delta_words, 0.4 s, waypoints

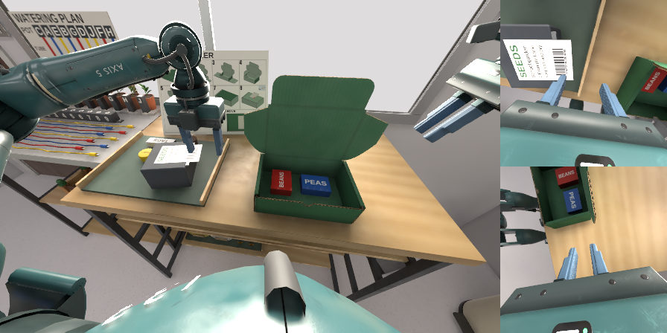R 361 177 296, -42 91 6, 15 0 99, 24. L -113 250 335, 0 100 0, 99 0 -14, 63. Base. Head 8 43. Camera 370, 0 68 73, 100 0 0

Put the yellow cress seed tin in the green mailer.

R right 0 tipaway 0 L left 139 down 5 away 56 ccw 3 B500500500 E499500
